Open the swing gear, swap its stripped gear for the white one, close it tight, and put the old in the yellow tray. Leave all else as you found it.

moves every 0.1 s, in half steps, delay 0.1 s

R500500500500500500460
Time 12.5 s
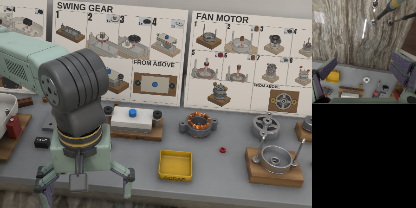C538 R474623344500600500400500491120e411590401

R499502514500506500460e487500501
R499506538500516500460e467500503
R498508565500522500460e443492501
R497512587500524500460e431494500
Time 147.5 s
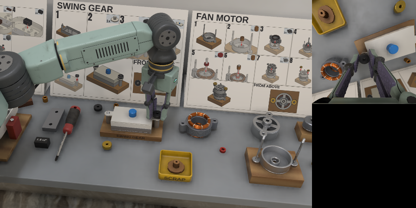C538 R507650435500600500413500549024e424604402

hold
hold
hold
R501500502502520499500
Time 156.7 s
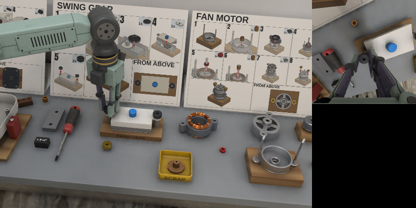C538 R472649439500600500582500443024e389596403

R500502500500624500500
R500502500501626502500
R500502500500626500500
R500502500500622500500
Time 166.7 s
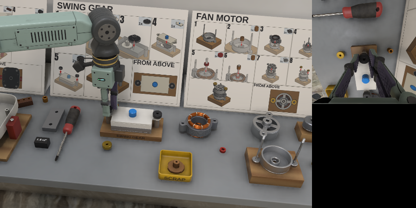C538 R472649438500600500516500599024e390588401

hold
hold
R500500500500550500500
R500500500500600500500
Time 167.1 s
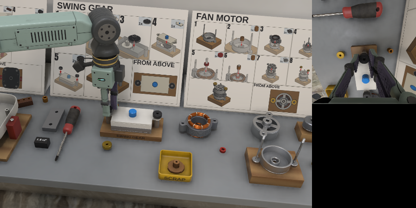C538 R472649438500600500519500598023e390588401

R500500500500620500500
R500500500500624500500
R500500500500624500500
R500500500500624500500
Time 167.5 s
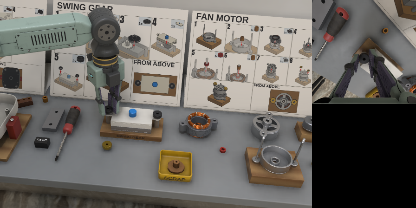C538 R472649438500600500587500549023e389593402

R500500500500626500500
R500500500500624500500
R500500500500624500500
R500500500500622500500e501524506
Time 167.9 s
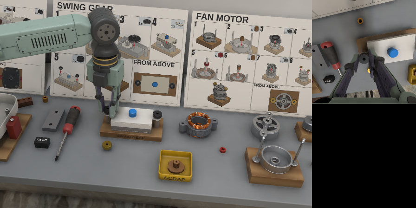C538 R472649438500600500592500462023e389597403

R502500499500624500500
R502500499500626500500
R502500499500622500500
R500500500500622500500
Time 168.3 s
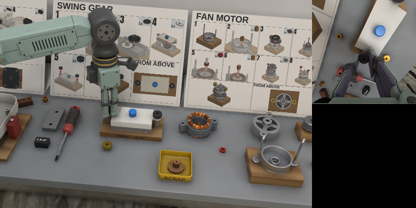C538 R472649439500600500527500404023e389601404

R500500500500622500500
R502500499500624500500
R502500499500624500500
R502500499500626500500
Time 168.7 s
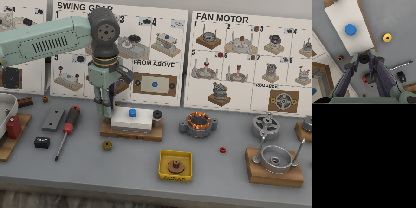C538 R472649439500600500443500418023e389603405

R500500500500626500500
R500500500500624500500
R500500500500624500500e499490498
R500500500500624500500
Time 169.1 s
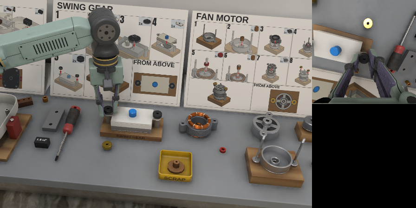C538 R472649439500600500400500494023e390605405

R500500500500624500500
R500500500500614500514
R500500500500574500510
R500500500500520500500
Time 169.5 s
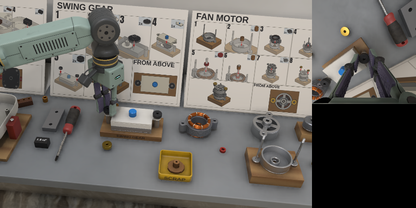C538 R472649438500600500429500571026e390605405

R500500500500456500500
R500500500500406500500
R500498500500380500500
R500500500500376500500
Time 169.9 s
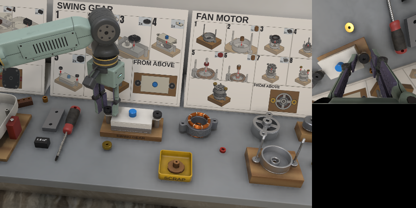C538 R472649438500600500407500537034e390604405

R500500500500378500500
R500500500500378500500
R500500500500376500500
R500500500500376500500
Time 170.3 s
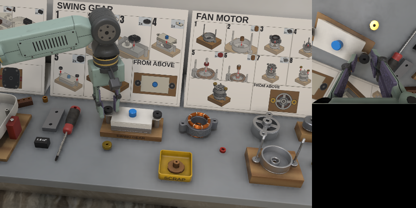C538 R472649438500600500413500451034e389601405

R498500501500376500500
R500500500500378500500
R500500500500376500500
R500498500500378500500
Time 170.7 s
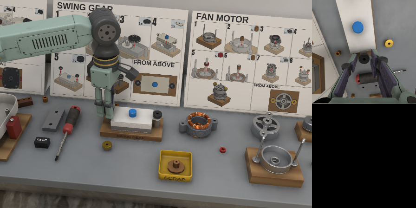C538 R472649439500600500484500401034e389598404

R500500500500378500500
R500500500502376499500
R500500500502376499500
R500500500500378500500
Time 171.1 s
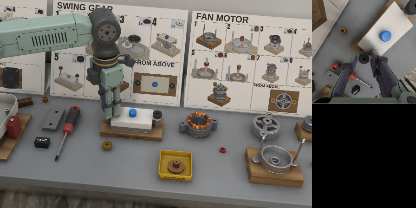C538 R472649439500600500568500426034e389594403

R500500500500378500500
R500500500500378500500
R499498498500376500500e499498498
R500498500499380498500e497508502
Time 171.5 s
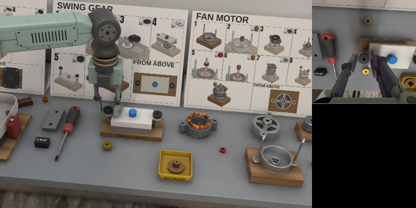C538 R472649439500600500600500506034e390589401

R500500500500378500500
R500500500500376500500e500498500
R502500499500378500500e498504501
R500502500500382500481
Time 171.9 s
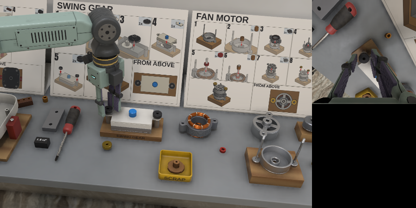C538 R472649438500600500559500581034e390589401

R500500500500424500500
R502498499500468500500
hold
hold
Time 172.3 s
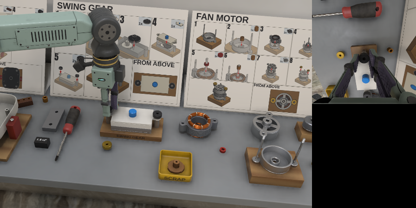C538 R472649438500600500516500599025e390588400

hold
hold
R498502501500550500500
R498502501500600500500
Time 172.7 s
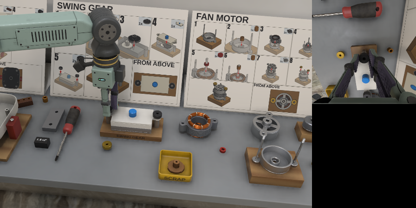C538 R472649438500600500519500598024e390588401

R498502501500624500500
R498502501500624500500
R498502501500622500500
R501502502500622500500
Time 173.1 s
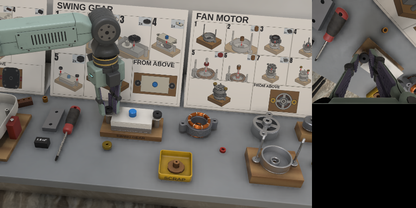C538 R472649438500600500588500548024e389592402

R501502502500622500500
R501502502500626500500
R501502502500626500500
R501502502500624500500
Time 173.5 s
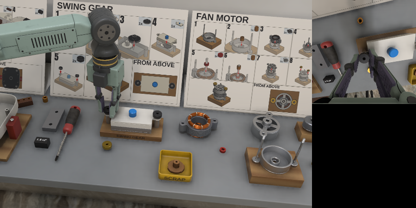C538 R472649438500600500592500461024e389596403

R501502502500622500500
R501502502500624500500
R503502501500624500500e500522504
R503502501500624500500
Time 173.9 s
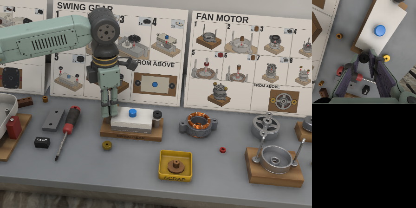C538 R472649438500600500527500404024e389600404

R503502501500622500500
R502502499500626500500
R502502499499626498500
R502500499500622500500
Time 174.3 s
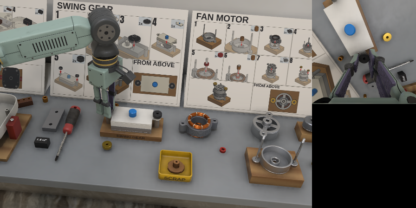C538 R472649439500600500442500419024e389603405

R502500499500622500500
R502502499500624500500
R501502497498622501500
R501502497498624501500e499492498
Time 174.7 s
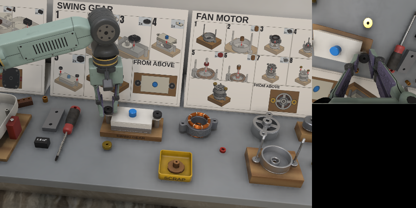C538 R472649439500600501400500495024e390605405

R499502498500622500500
R499502498500618500514
R499502498498576501510
R500500500498522501500
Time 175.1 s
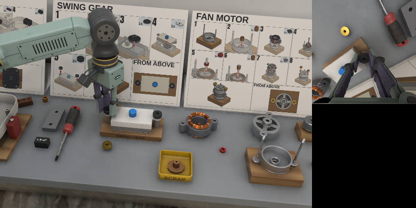C538 R472649438500600500430500571026e389605405

R500498500500456500500
R500500500500406500500
R500500500500382500500
R500500500500376500500
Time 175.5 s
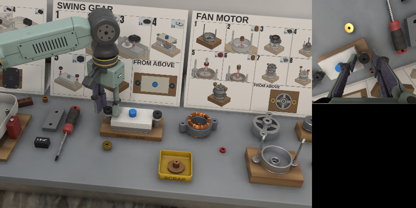C538 R472649438500600500408500539035e389604405

R500500500500374500500
R500500500500376500500
R500500500500376500500
R498500501500376500500
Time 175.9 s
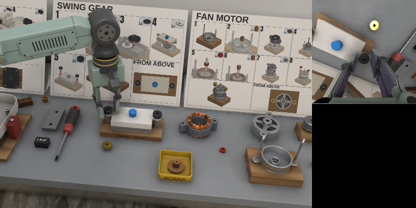C538 R472649438500600500413500451034e389601404

R500498500500378500500
R500500500500376500500
R500500500500378500500
R500500500500376500500
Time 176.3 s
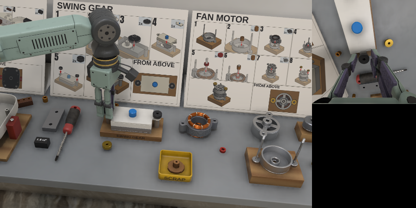C538 R472650438500600500484500401034e389598404

R500500500500378500500
R500500500500378500500
R500500500500378500500
R500500500500378500500
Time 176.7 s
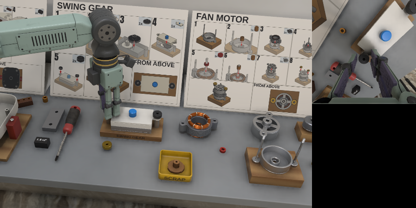C538 R472650438500600500567500426034e389593403

R500500500500378500500
R500500500502378499500e499484494
R500498500500376500500e499498498
R500500500500376500500
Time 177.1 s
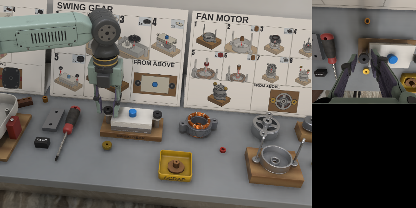C538 R472650438500600500600500505034e390589401

R500500500500376500500e499506503
R502500499500376500500e499508503
R500500500500380500500
R500500500500386500477
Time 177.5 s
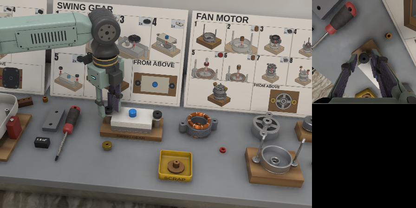C538 R472650438500600500558500581034e390590401

R500498500500424500500
R500500500500470500500
hold
R500500500500500500500
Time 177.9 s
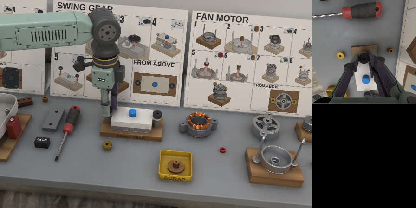C538 R472649438500600500517500599024e390587400

hold
hold
hold
hold
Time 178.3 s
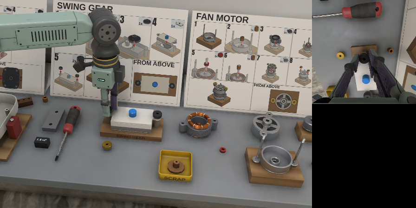C538 R472649438500600500517500599024e390587400

R500500500500548500500
R500500500500596500500
R500500500500618500500
R500500500500618500500
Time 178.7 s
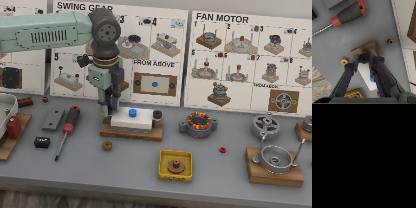C538 R472649438500600500557500582023e390589401

R500500500500620500500
R500500500500618500500
R500500500500616500500
R500500500500620500500
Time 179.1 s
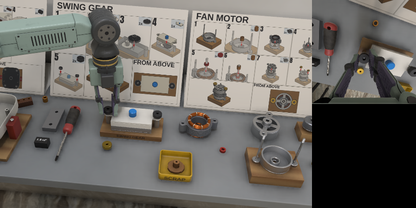C538 R472649438500600500599500510023e389593402

R500500500500622500500
R500500500500620500500
R502500499500618500500
R502500499500620500500
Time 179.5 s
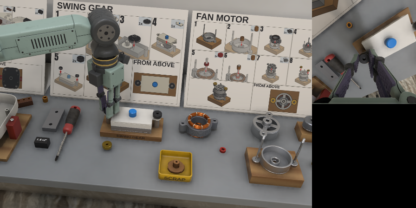C538 R472649438500600500572500431023e389597403

R502500499500620500500
R500500500500620500500
R500500500500620500500
R502500499500622500500
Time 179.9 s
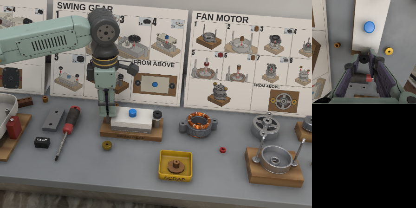C538 R472649439500600500495500400023e389600404

R502500499500622500500
R502500499500622500500
R500500500500620500500
R500500500500618500500e502518503
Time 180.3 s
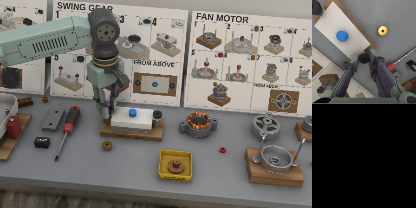C538 R472649439500600500420500440023e389603405

R500500500500612500500
R500500500500606500500
R500500500500598500500
R500500500500590500500e498482497
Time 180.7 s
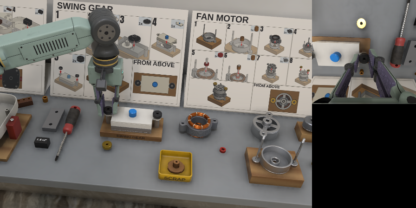C538 R472650438500600500401500515024e390606405

R500500500500578500500
R500500500502566499500
R501500502502540499500
hold
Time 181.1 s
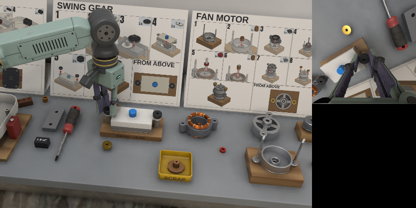C538 R472650438500600500421500561024e389604405

hold
hold
R500500500500522500500
R500500500500540500500
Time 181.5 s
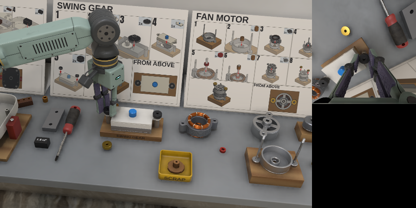C538 R472650438500600500423500564024e389604405

R500500500500548500500
R500500500500546500500
R500498500500532500500
hold
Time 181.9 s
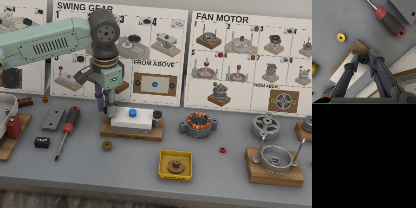C538 R472650438500600500446500584024e389605405

hold
hold
R501498502500500500515
R501498502500500500513
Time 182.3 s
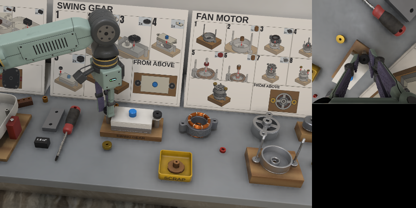C538 R472650438500600500449500586023e389605405

hold
hold
hold
hold
R500494500
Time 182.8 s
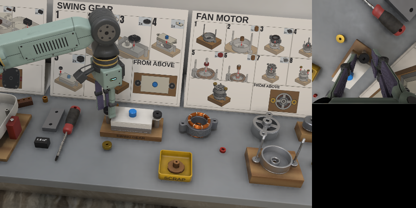C538 R472649438500600500449500586037e390605405

R500480500
R502466499500492500500
R501456497500478500500
R504446491500468500533
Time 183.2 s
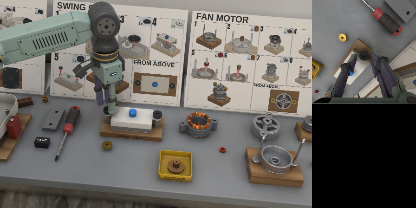C538 R472645438500600500445500584037e390603405

R509438479500462500500
R514438464500462500500
R519446452500464500500
R524456445500464500500
